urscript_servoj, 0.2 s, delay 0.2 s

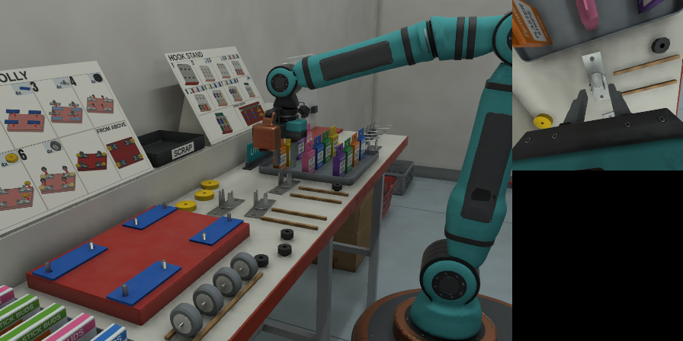R joints -3 -13 119 0 74 -82, 510 25 75, 0 0 -100, -100 9 0, 39. Base. Camera 38 1196 447, 41 -86 -30, -90 -43 -2
servoj([-0.0569, -0.2301, 2.0828, -0.0025, 1.2878, -1.4260])
rq_move(165)
set_base([0.000, 0.000, 0.0000])

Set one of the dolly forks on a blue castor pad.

servoj([-0.0602, -0.2163, 2.1322, -0.0045, 1.2249, -1.4218])
